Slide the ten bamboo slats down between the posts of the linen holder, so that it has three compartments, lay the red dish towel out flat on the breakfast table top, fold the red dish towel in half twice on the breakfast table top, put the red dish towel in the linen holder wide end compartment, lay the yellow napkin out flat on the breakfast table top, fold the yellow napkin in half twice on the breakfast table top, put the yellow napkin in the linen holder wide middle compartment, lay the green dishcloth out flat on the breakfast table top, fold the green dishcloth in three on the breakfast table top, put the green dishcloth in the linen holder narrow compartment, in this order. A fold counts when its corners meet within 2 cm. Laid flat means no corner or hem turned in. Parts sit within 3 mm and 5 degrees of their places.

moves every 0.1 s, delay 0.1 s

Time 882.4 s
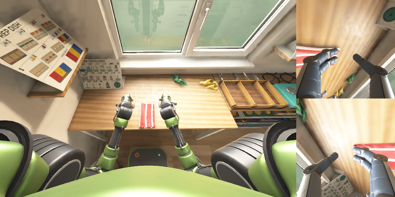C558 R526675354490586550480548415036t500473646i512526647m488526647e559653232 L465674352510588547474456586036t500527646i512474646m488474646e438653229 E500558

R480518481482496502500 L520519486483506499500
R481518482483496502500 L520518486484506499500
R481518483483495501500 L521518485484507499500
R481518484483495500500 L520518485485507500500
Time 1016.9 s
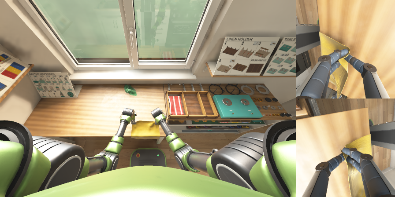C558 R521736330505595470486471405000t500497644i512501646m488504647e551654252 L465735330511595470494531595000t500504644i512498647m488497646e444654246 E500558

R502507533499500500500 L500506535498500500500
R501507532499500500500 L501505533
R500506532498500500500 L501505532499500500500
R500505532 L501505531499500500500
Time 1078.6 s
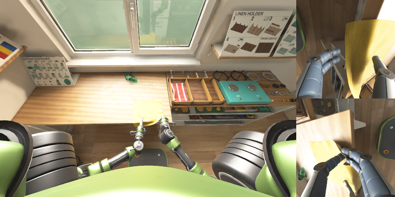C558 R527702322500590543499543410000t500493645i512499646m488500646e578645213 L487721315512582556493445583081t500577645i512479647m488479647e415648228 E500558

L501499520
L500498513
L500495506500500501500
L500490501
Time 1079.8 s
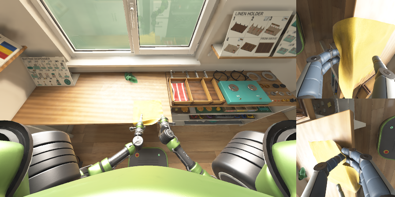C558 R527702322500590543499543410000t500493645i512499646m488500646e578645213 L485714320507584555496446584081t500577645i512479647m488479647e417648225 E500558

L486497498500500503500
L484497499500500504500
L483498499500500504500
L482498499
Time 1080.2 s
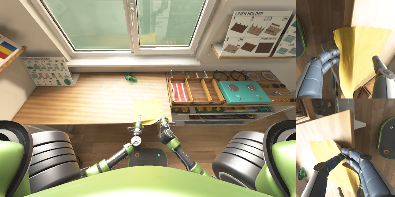C558 R527702322500590543499543410000t500493645i512499646m488500646e578645213 L481713319504584554497446584081t500577645i512479647m488479647e415647223 E500558

L481499499500500503500
L483500500500500503500
L485500501
hold
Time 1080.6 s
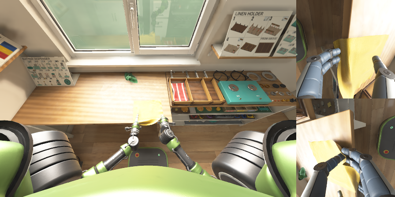C558 R527702322500590543499543410000t500493645i512499646m488500646e578645214 L475713319501584554499446584081t500577645i512479647m488479647e415646219 E500558

hold
hold
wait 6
Lt500503499
Lt500515492
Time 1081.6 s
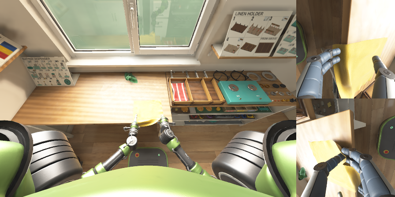C558 R527702322500590543499543410000t500493645i512499646m488500646e578645214 L472713319501584554500446584081t500577645i512479647m488479647e415645217 E500558

Lt500519488
Lt500515490
hold
hold
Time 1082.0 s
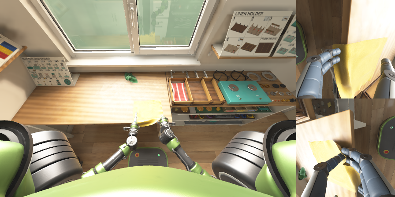C558 R527702322500590543499543410000t500493645i512499646m488500646e578645214 L473713319501584554500446584099t500595634i512479647m488479647e415646217 E500558

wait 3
L500503496501500499500
L501506491502500498500
L502511486503500495500
L503514484504500493500
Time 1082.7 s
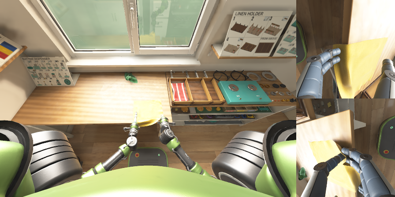C558 R527702322500590543499543410000t500493645i512499646m488500646e578645214 L473714318501584555500445584101t500597633i512479647m488479647e414645217 E500558

L502519487504500493500
L501522492504500493500
L500524496504499493500
L500525498504499494500
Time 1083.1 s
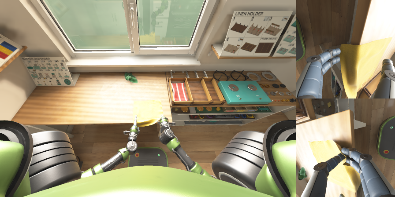C558 R527702322500590543499543410000t500493645i512499646m488500646e578645214 L474719314507581558495442581101t500597633i512479647m488479647e411645219 E500558

L500523499504499494500
L501519501503500495500
L501513504502500496500
L500507509
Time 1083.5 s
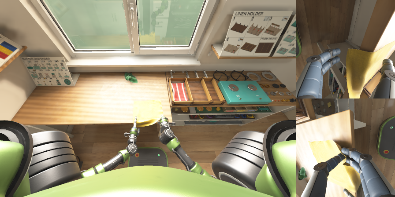C558 R527702322500590543499543410000t500493645i512499646m488500646e578645214 L474726314512578562491439579101t500597633i512479647m488479647e413646221 E500558

L500503516
L500500522
L501499526
L501499526
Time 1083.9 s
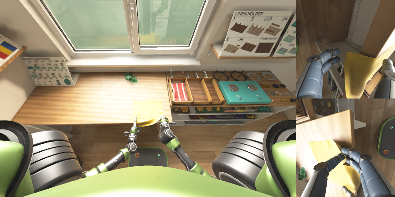C558 R527702322500590543499543410000t500493645i512499646m488500646e578645214 L474728318513577562489438578101t500597633i512479647m488479647e417647220 E500558

L501499522
L500499516
L499496509
L500493504
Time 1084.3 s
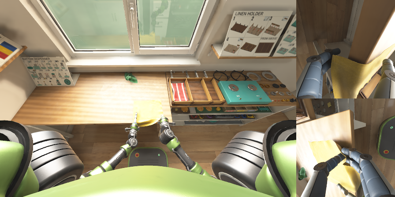C558 R527702322500590543499543410000t500493645i512499646m488500646e578645213 L474728325513577562489439578101t500597633i512479647m488479647e423649220 E500558

L499492498
L499492492499500501500
L499493488
L500492486498500502500
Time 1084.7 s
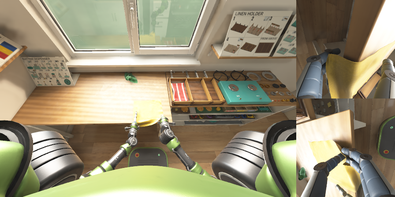C558 R527702322500590543499543410000t500493645i512499646m488500646e578645213 L474726326513577562490439578101t500597633i512479647m488479647e423648220 E500558

L500493487498500503500
L500492489
L500492492499501503500
L500493494
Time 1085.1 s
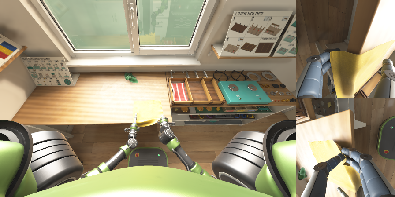C558 R527702322500590543499543410000t500493645i512499646m488500646e578645214 L474724322511579561491440579101t500597633i512479647m488479647e419647219 E500558

L500495497
hold
hold
hold
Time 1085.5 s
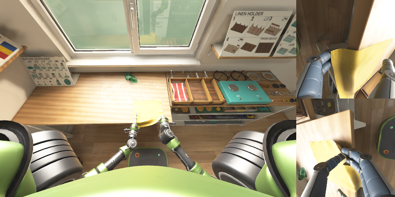C558 R527702322500590543499543410000t500493645i512499646m488500646e578645214 L474722320510579560493440580101t500597633i512479647m488479647e417647218 E500558

L500498498499500501500
L499495497
L499491495499500502500
L499488495499500503500
L499486495498500504500
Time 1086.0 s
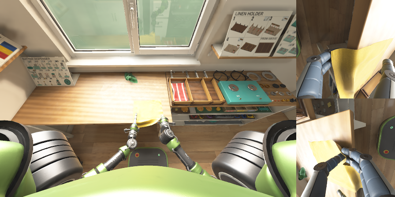C558 R527702322500590543499543410000t500493645i512499646m488500646e578645214 L473721320509580560493441580101t500597633i512479647m488479647e416646218 E500558

L499484495498500505500
L499482496498500505500
L500480497498500506500
L501480499498500505500
